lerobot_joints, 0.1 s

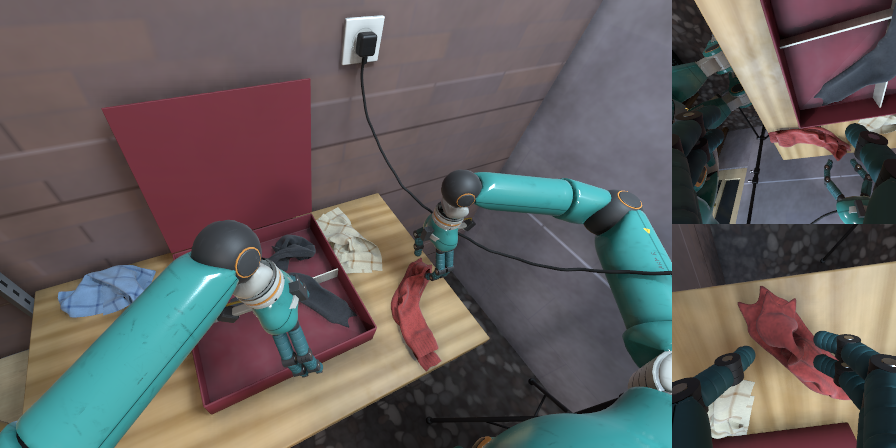R joints 113 66 -69 105 97 -92 -111, 512 -159 808, -3 2 -100, -100 7 4, 51, tips 0 -34 146, 12 34 147, -12 34 146. L joints 126 91 -70 116 128 -85 -141, 425 190 932, -12 -36 -93, 95 -30 0, 110, tips 0 64 146, 12 -63 147, -12 -63 147. Torso joints 301. Base. Camera 224 278 1447, 56 -34 -75, -43 -90 8
{"right_j1.pos": 113.5, "right_j2.pos": 66.3, "right_j3.pos": -69.0, "right_j4.pos": 104.9, "right_j5.pos": 97.3, "right_j6.pos": -92.5, "right_j7.pos": -110.9, "right_grip.pos": 41, "right_thumb_x.pos": 0.0, "right_thumb_y.pos": -34.4, "right_thumb_z.pos": 145.6, "right_index_x.pos": 11.5, "right_index_y.pos": 33.7, "right_index_z.pos": 146.7, "right_middle_x.pos": -11.5, "right_middle_y.pos": 34.1, "right_middle_z.pos": 146.4, "left_j1.pos": 125.5, "left_j2.pos": 91.1, "left_j3.pos": -70.1, "left_j4.pos": 115.9, "left_j5.pos": 128.0, "left_j6.pos": -85.0, "left_j7.pos": -141.1, "left_grip.pos": 87, "left_thumb_x.pos": 0.0, "left_thumb_y.pos": 64.1, "left_thumb_z.pos": 145.5, "left_index_x.pos": 11.5, "left_index_y.pos": -63.0, "left_index_z.pos": 146.9, "left_middle_x.pos": -11.5, "left_middle_y.pos": -62.6, "left_middle_z.pos": 147.0, "t1.pos": 301.5, "forward.pos": 0.0, "left.pos": 0.0, "turn_left.pos": 0.0}

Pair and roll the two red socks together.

{"right_j1.pos": 113.4, "right_j2.pos": 66.7, "right_j3.pos": -68.7, "right_j4.pos": 103.1, "right_j5.pos": 98.8, "right_j6.pos": -93.1, "right_j7.pos": -104.4, "right_grip.pos": 38, "right_thumb_x.pos": 0.0, "right_thumb_y.pos": -33.7, "right_thumb_z.pos": 145.5, "right_index_x.pos": 11.5, "right_index_y.pos": 31.7, "right_index_z.pos": 146.7, "right_middle_x.pos": -11.5, "right_middle_y.pos": 32.8, "right_middle_z.pos": 146.4, "left_j1.pos": 125.5, "left_j2.pos": 91.1, "left_j3.pos": -70.1, "left_j4.pos": 115.9, "left_j5.pos": 128.0, "left_j6.pos": -85.0, "left_j7.pos": -141.1, "left_grip.pos": 87, "left_thumb_x.pos": 0.0, "left_thumb_y.pos": 63.7, "left_thumb_z.pos": 145.6, "left_index_x.pos": 11.5, "left_index_y.pos": -63.4, "left_index_z.pos": 146.8, "left_middle_x.pos": -11.5, "left_middle_y.pos": -62.7, "left_middle_z.pos": 146.9, "t1.pos": 301.5, "forward.pos": 0.0, "left.pos": 0.0, "turn_left.pos": 0.0}
